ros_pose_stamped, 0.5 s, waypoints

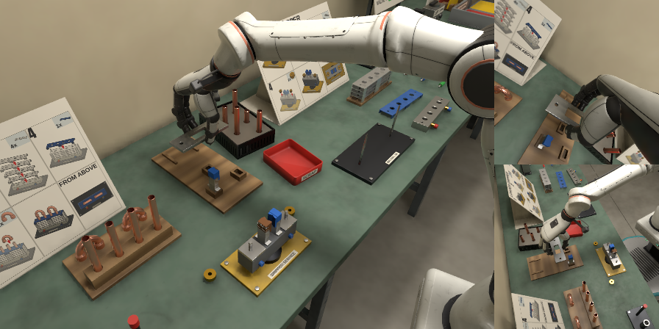R 770 -105 171, -2 1 -100, 97 -25 -2, 46, tips 21 32 176, 33 99 178, 9 99 178, -15 60 79, -31 59 72. Base. Camera 314 508 724, 35 -67 -66, -88 -47 1
pose: {position: {x: 0.7697, y: -0.1054, z: 0.1706}, orientation: {x: -0.791, y: -0.611, z: 0.007, w: 0.009}}
gripper: {position: 0.0459}
thumb: {thumb_x: 0.0215, thumb_y: 0.0318, thumb_z: 0.1762}
index: {index_x: 0.0334, index_y: 0.0989, index_z: 0.1776}
middle: {middle_x: 0.0086, middle_y: 0.0990, middle_z: 0.1777}
ring: {ring_x: -0.0146, ring_y: 0.0604, ring_z: 0.0795}
little: {little_x: -0.0312, little_y: 0.0592, little_z: 0.0722}
base: {forward: 0.0000, left: 0.0000, turn_left: 0.000}

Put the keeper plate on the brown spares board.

pose: {position: {x: 0.8706, y: -0.1575, z: 0.1444}, orientation: {x: -0.792, y: -0.610, z: 0.001, w: 0.001}}
gripper: {position: 0.0312}
thumb: {thumb_x: 0.0237, thumb_y: 0.0617, thumb_z: 0.1681}
index: {index_x: 0.0317, index_y: 0.0830, index_z: 0.1737}
middle: {middle_x: 0.0081, middle_y: 0.0833, middle_z: 0.1725}
ring: {ring_x: -0.0150, ring_y: 0.0609, ring_z: 0.0789}
little: {little_x: -0.0304, little_y: 0.0587, little_z: 0.0728}
base: {forward: -0.0002, left: 0.0000, turn_left: 0.000}
